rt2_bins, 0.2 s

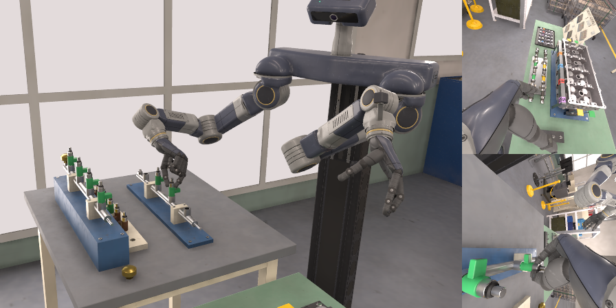R 427 -343 118, 49 27 -83, -47 88 1, 4, tips 15 33 124, 16 58 125, 7 45 63, -10 43 56, -21 42 51. L 476 266 273, 66 -31 -68, -6 -93 36, 96, tips 15 12 123, 21 -106 124, 4 -106 125, -13 -107 122, -28 -104 102. Base. Camera 1415 557 647, -78 -54 -31, -58 81 4

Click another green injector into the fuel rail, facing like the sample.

0 128 128 128 128 128 128 255 126 126 129 128 131 129 128 128 128 128 128 128 128 128 128 128 128 128 128 128 128 0 128 128 128 128 128 128 128 128 128 128 128 128 128 128 128 128 128 128
